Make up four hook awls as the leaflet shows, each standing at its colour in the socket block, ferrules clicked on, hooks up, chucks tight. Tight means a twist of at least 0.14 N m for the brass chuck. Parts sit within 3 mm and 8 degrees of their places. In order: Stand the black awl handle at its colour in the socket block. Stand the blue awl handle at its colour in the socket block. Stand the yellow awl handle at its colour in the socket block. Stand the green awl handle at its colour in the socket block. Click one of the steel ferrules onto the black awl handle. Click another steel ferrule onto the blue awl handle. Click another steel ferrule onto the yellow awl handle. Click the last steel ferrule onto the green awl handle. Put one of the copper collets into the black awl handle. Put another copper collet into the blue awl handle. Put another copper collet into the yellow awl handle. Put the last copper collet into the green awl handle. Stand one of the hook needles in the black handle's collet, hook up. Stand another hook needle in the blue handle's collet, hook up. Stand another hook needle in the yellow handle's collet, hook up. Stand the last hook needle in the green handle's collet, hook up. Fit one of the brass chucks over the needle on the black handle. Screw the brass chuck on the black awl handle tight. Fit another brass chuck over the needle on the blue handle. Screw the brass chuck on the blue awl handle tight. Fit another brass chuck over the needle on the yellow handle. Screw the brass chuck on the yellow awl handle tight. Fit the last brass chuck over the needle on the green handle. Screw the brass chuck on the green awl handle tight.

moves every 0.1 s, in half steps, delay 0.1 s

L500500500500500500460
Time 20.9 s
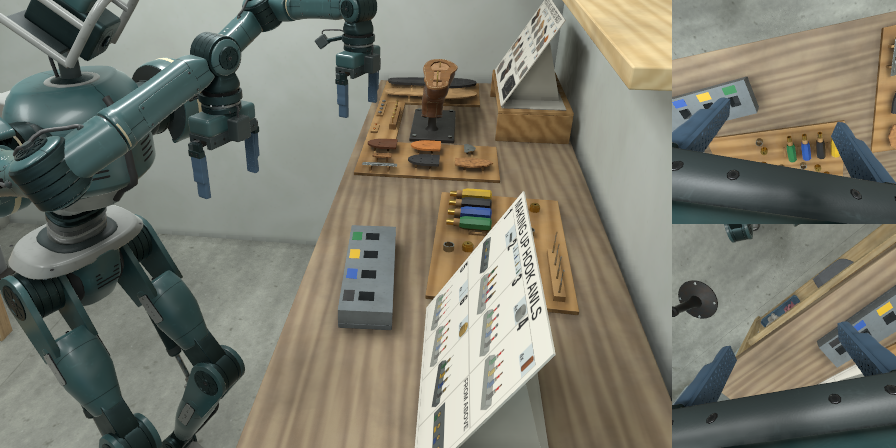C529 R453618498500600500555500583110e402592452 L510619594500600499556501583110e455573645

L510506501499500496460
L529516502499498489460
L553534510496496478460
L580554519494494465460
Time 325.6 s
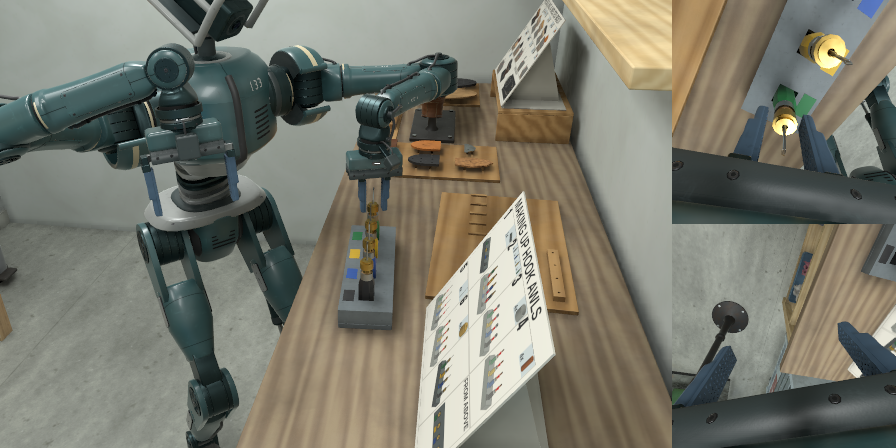C529 R443618477508599488594496535110e368588481 L517662555500600501403500475034e557608619

L500500500500388500500
L500500500500388500500
L500500500500386500500e499492498
L500500500500386500500
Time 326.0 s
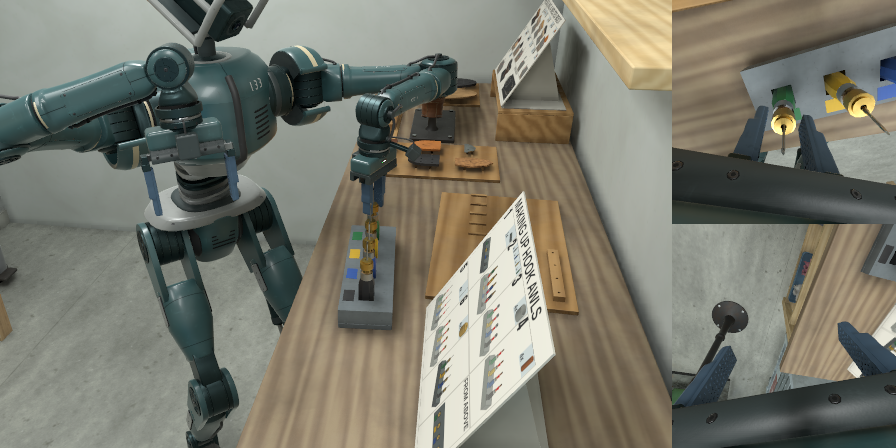C529 R443618477508599488594496535110e368588481 L517662555500600500452500412034e557608619

L500500500500386500500
L499502502500386500500
L500500500500388500500e499496498
L500500500500388500500
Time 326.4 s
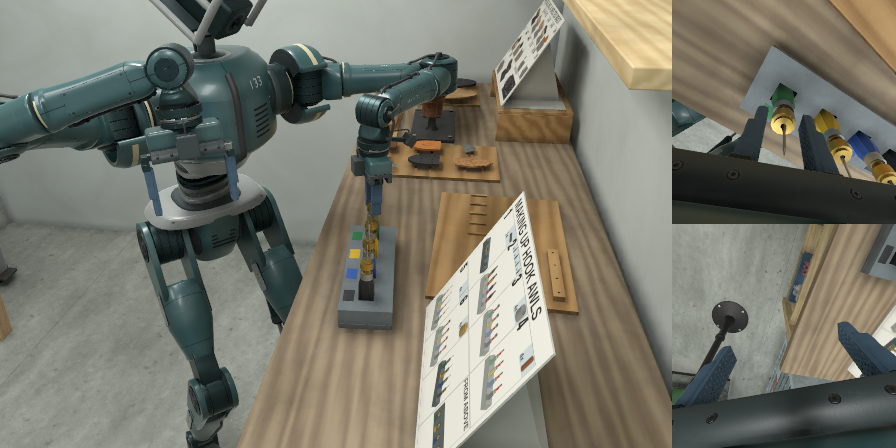C529 R443618477508599488594496535110e368587481 L517662555500600500532500405034e557607619

L500498500500388500500
L500500500502386501500
L500500500502386501500e499494496
L500500500500386500500
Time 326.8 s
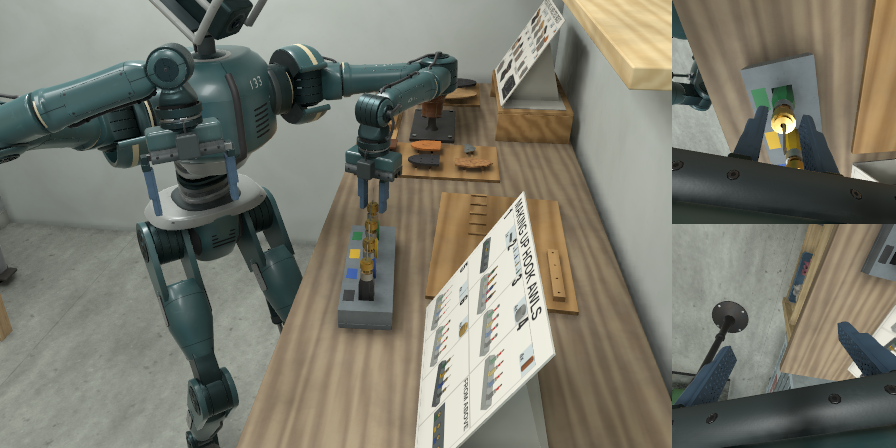C529 R443618477508599488594496535110e368588481 L517662555500600500591500459034e557607619

L500498500498386499500
L500500500500390500478
L500500500500424500500
L498500499500468500500e500494500
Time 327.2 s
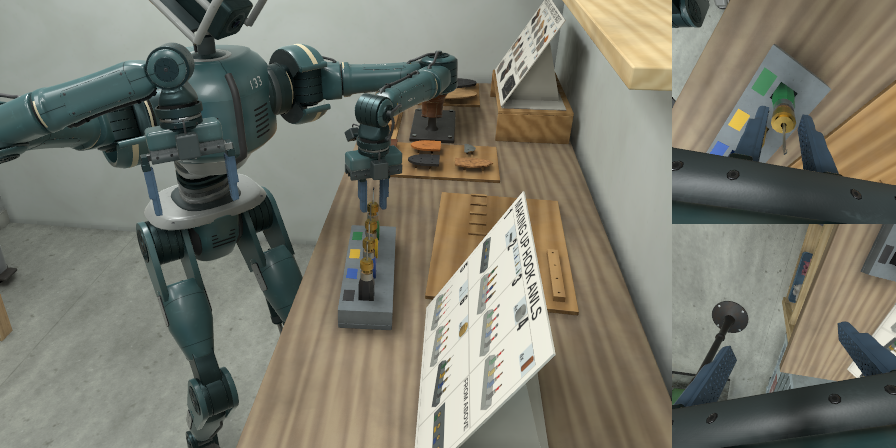C529 R443618477508599488594496535110e368587481 L517661555500600500592500538028e557607619

hold
L500500500500502500500
L500500500500534500500
L500500500500572500500
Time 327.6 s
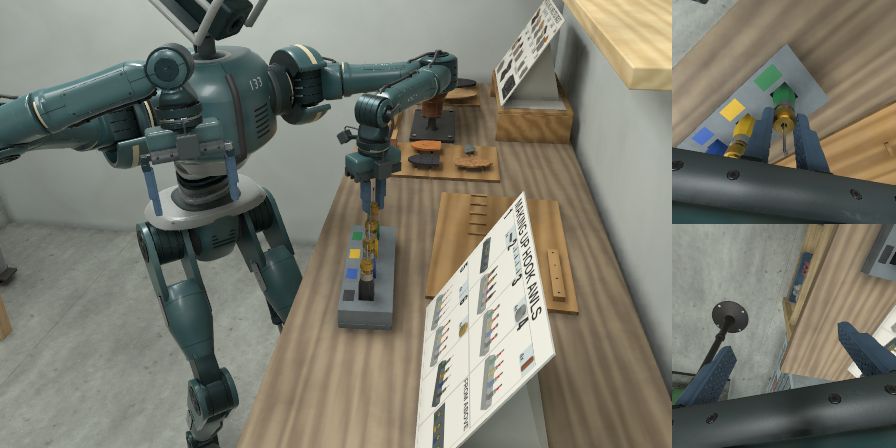C529 R443618477508599488594496535110e368588481 L517662555500600500586500551022e557606619

L500500500500596500500
L499500502500600500500e499496502
L499500502502602501500
L499500502502602501500
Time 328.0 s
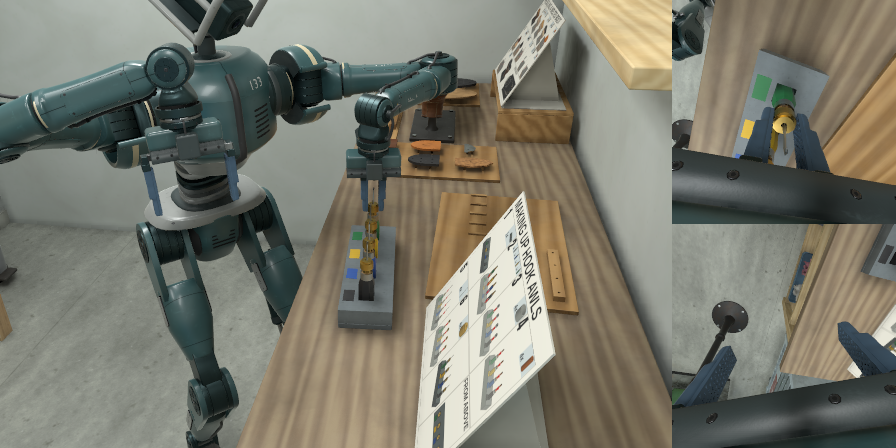C529 R443618477508599488594496535110e368588481 L517662555500600499600500493022e557606619

L500500500502602501500
L500502500500600500500
L500502500500600500500
L500502500500600500500e499498498
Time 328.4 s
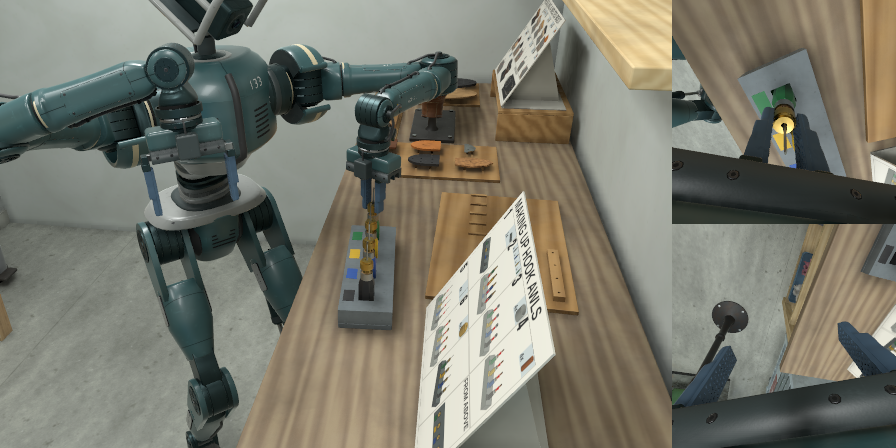C529 R443618477508599488594496535110e368588481 L517662555500600500569500428022e557607619

L500502500500586500500
L500502500500568500500
L500500500500556500500
L500500500500552500500
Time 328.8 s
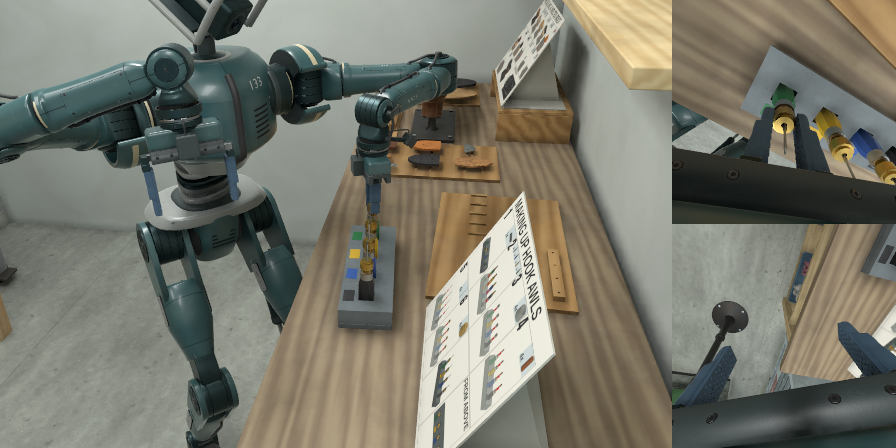C529 R443618477508599488594496535110e368588481 L517662555500600500515500401022e557607619

L500500500500550500500
L500500500500552500500
L501500498500552500500
L501500498500552500500e500492500
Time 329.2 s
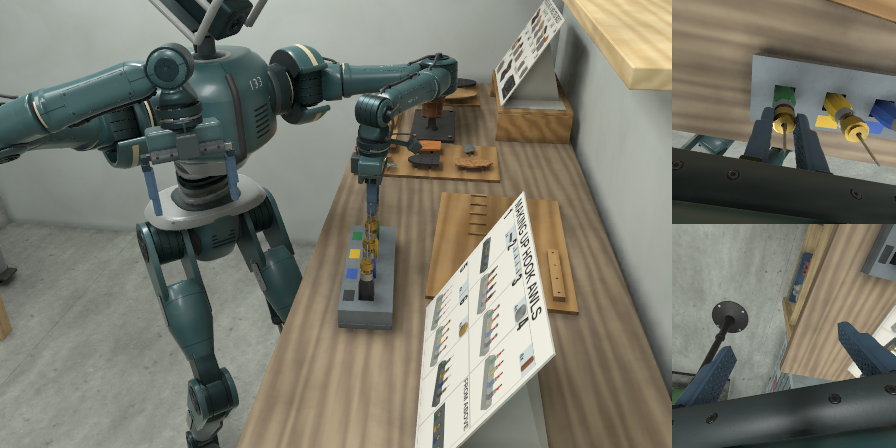C529 R443618477508599488594496535110e368588481 L517662555500600500477500403022e557608619

L501500498500552500500
L500500500500552500500
L500500500500552500500
L500500500500552500500
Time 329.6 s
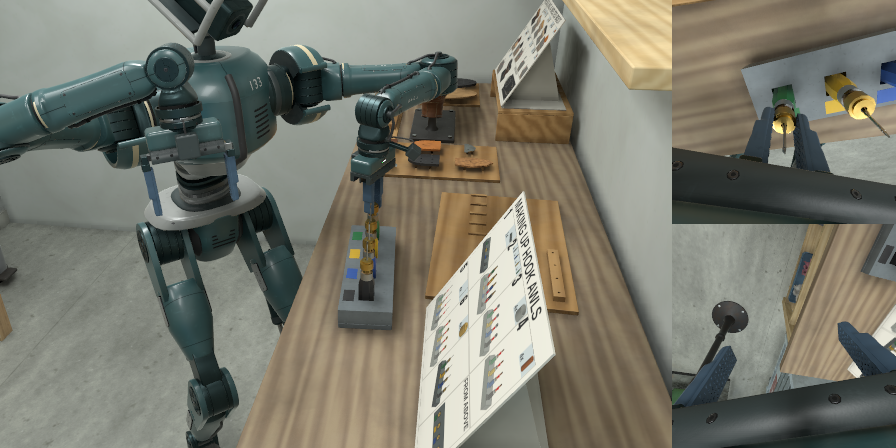C529 R443618477508599488594496535110e368588481 L517662555500600501443501418022e557607619

L501500498500542500500
L501500498500530500500
L500500500500496500500
hold
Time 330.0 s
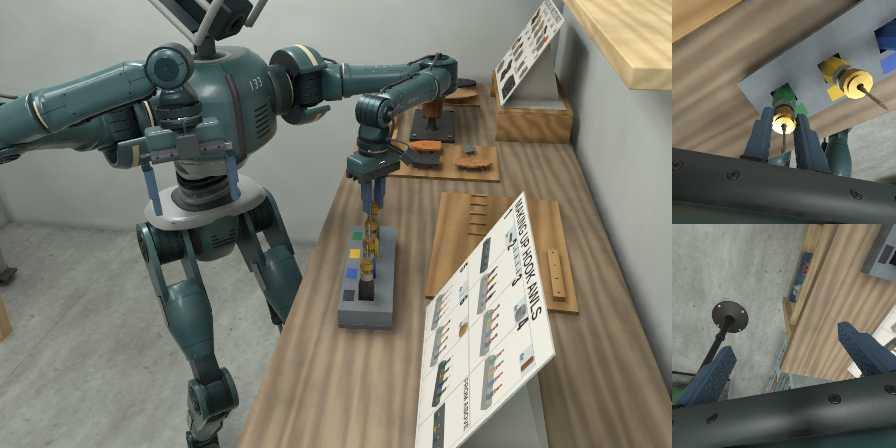C529 R443618477508599488594496535110e368588481 L517662555500600501422501437023e557608619

hold
hold
hold
L499500502500496500500
L499500502500492500500
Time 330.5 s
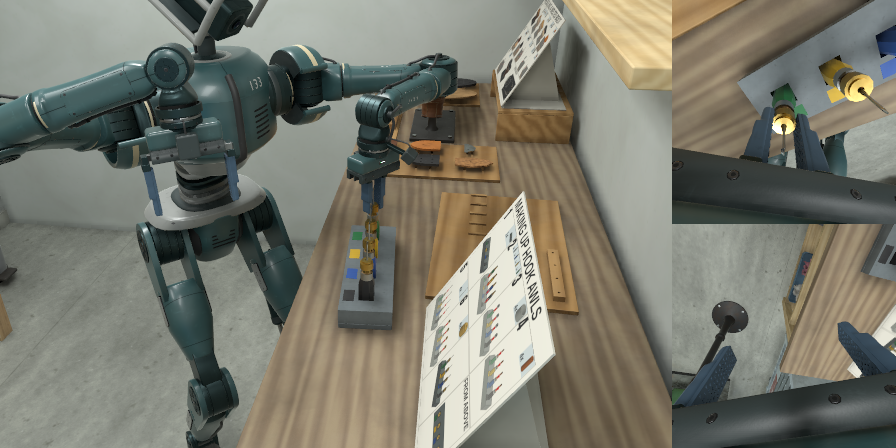C529 R443618477508599488594496535110e368588481 L517662555500600501426501433022e557608619

L499500502500492500500
L499500502500496500514
hold
L500500500
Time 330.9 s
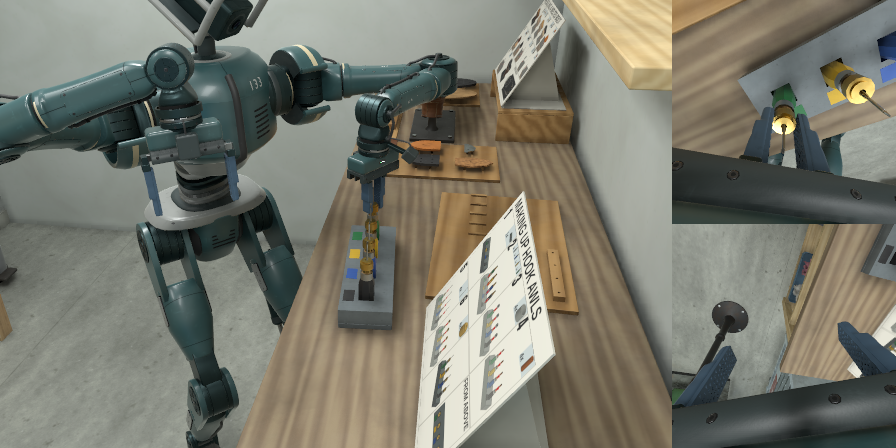C529 R443618477508599488594496535110e368588481 L517662555500600500429500429026e557608619

hold
hold
hold
L498490499
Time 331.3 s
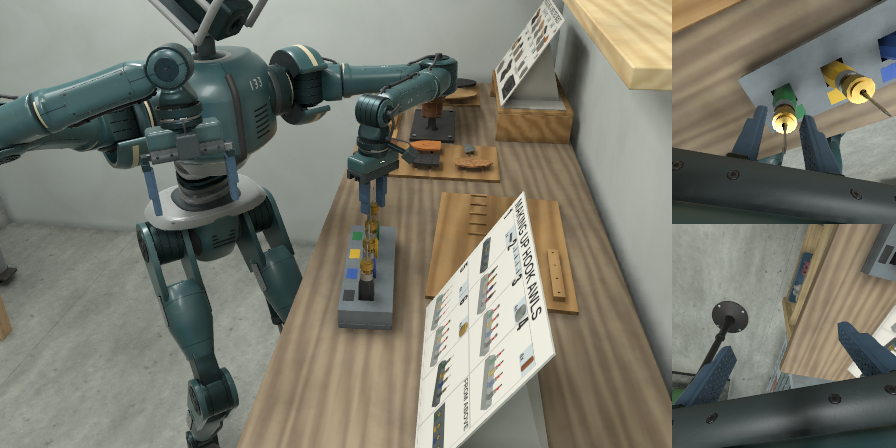C529 R443618477508599488594496535110e368588481 L517662555500600501429500429036e557608619

L498476501
L498454501
L501438498
L498430493499500498500
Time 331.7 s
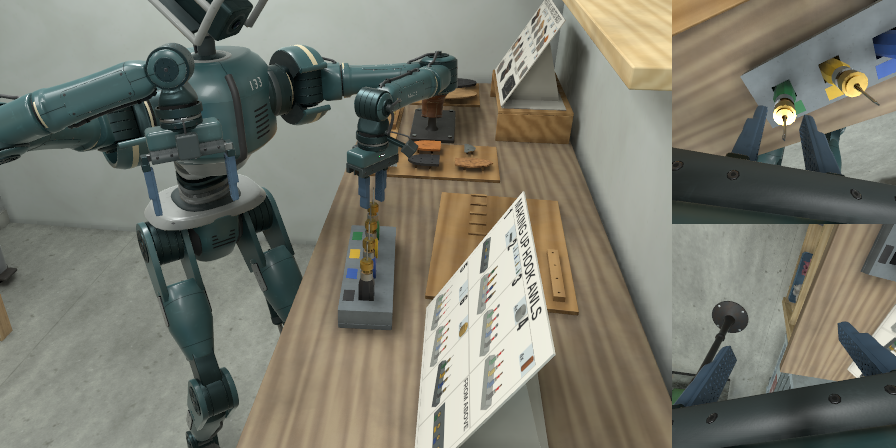C529 R443618477508599488594496535110e368588481 L516657556500600501429500429036e557606619

L494428484495502494540e495462480
L491424460484504485540
L488422436471506473540
L483424418461508461534
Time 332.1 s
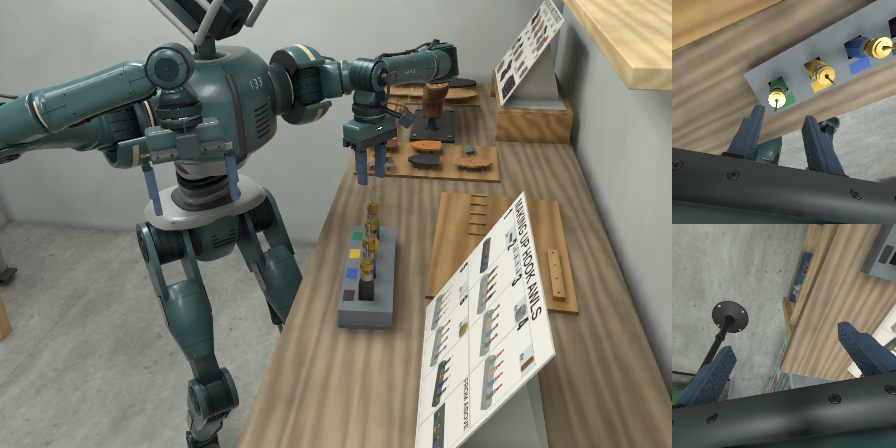C529 R443618477508599488594496535110e368588481 L515641551505600495428500430046e556599615

L480426413458508458500
L483444430466506467500
L488466457477504479500
L495484480488502490500
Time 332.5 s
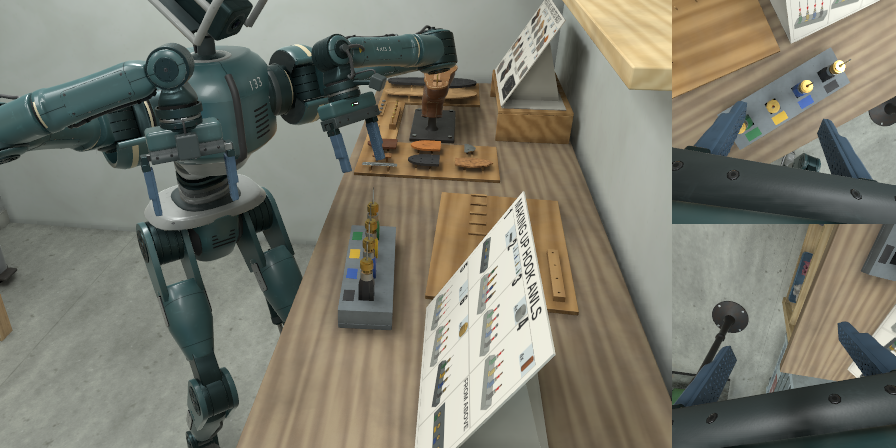C529 R443618477508599488594496535110e368588481 L511627535529590468425501434080e552589602

L498494493495502496500
hold
hold
hold
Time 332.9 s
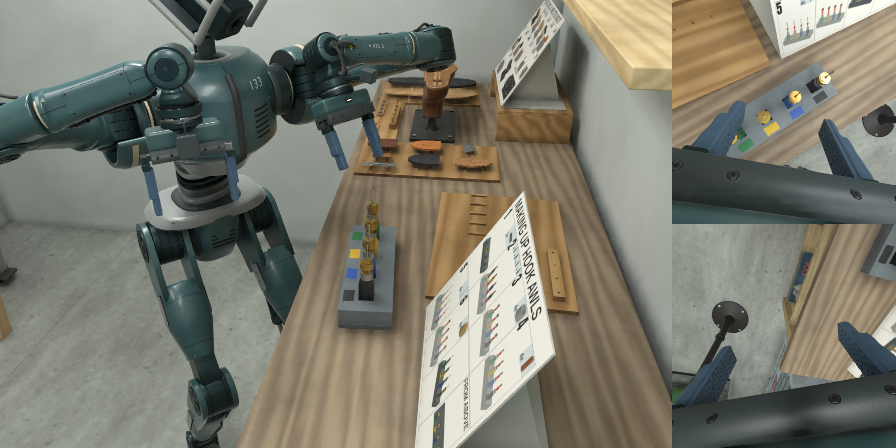C529 R443618477508599488594496535110e368588481 L510624533533587462424501435080e551588600

hold
hold
hold
hold
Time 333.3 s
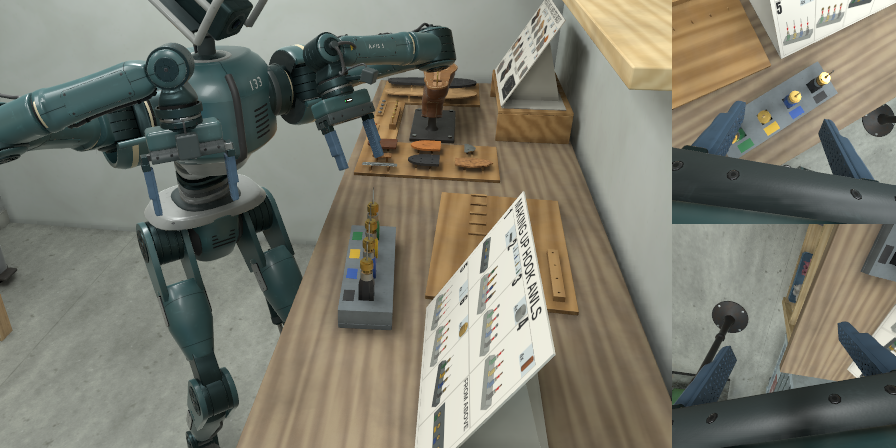C529 R443618477508599488594496535110e368588481 L510625533533587462424501435080e551588600

hold
hold
hold
hold
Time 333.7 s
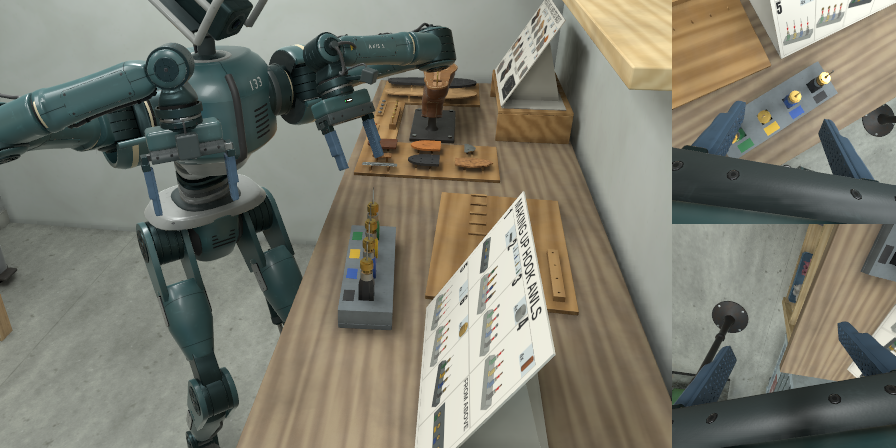C529 R443618477508599488594496535110e368588481 L510625533533587462424501435080e551588600

done
